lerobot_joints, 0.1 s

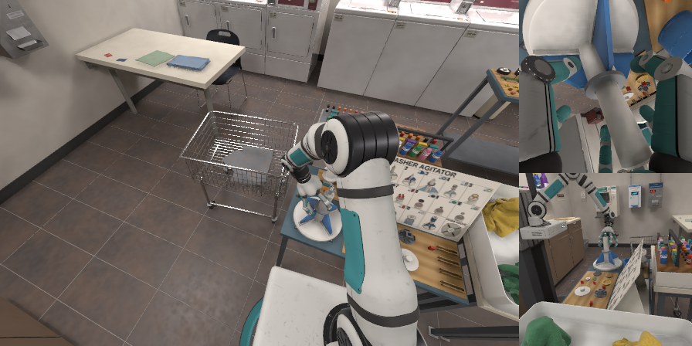R joints -26 44 103 -35 58 147, 520 90 873, -5 -57 -82, -8 -82 57, 107, tips 0 -62 147, 58 -19 146, 36 50 147, -36 50 147, -59 -19 147. Torso joints 705. Base. Camera 15 209 1644, 59 17 -79, 28 -96 0
{"j1.pos": -26.1, "j2.pos": 44.0, "j3.pos": 103.1, "j4.pos": -35.0, "j5.pos": 58.1, "j6.pos": 147.5, "grip.pos": 67, "thumb_x.pos": 0.0, "thumb_y.pos": -61.5, "thumb_z.pos": 146.7, "index_x.pos": 58.4, "index_y.pos": -19.0, "index_z.pos": 146.1, "middle_x.pos": 35.9, "middle_y.pos": 49.6, "middle_z.pos": 146.8, "ring_x.pos": -35.9, "ring_y.pos": 49.7, "ring_z.pos": 147.0, "little_x.pos": -58.7, "little_y.pos": -19.1, "little_z.pos": 146.5, "t1.pos": 705.0, "forward.pos": 0.0, "left.pos": 0.0, "turn_left.pos": 0.0}

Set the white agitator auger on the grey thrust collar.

{"j1.pos": -28.1, "j2.pos": 42.6, "j3.pos": 101.0, "j4.pos": -32.5, "j5.pos": 61.6, "j6.pos": 146.1, "grip.pos": 65, "thumb_x.pos": 0.0, "thumb_y.pos": -60.6, "thumb_z.pos": 146.7, "index_x.pos": 55.9, "index_y.pos": -18.0, "index_z.pos": 147.1, "middle_x.pos": 35.4, "middle_y.pos": 48.1, "middle_z.pos": 146.8, "ring_x.pos": -35.3, "ring_y.pos": 48.7, "ring_z.pos": 146.5, "little_x.pos": -57.8, "little_y.pos": -18.7, "little_z.pos": 146.5, "t1.pos": 705.0, "forward.pos": 0.0, "left.pos": 0.0, "turn_left.pos": 0.0}
